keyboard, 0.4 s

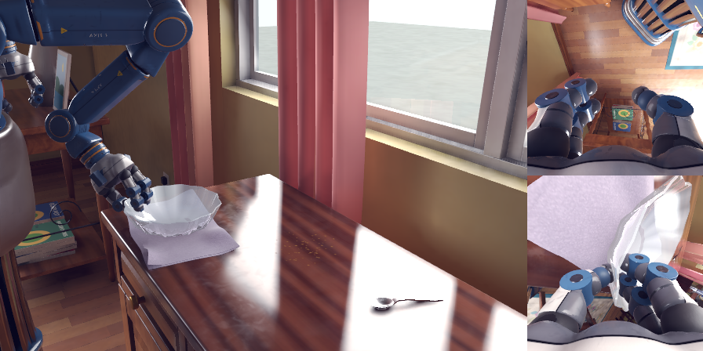R -277 436 994, 64 74 -20, 71 -67 -22, 0, tips 0 -10 114, 15 13 116, -15 9 119. L -595 259 1209, 12 99 6, -85 13 -51, 40, tips 0 32 116, 15 -31 118, -15 -30 118. Camera 483, 0 35 94, 100 0 0

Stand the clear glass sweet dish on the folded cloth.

R> z4 thumb 0 -9 2 index 0 8 3 middle -1 12 3
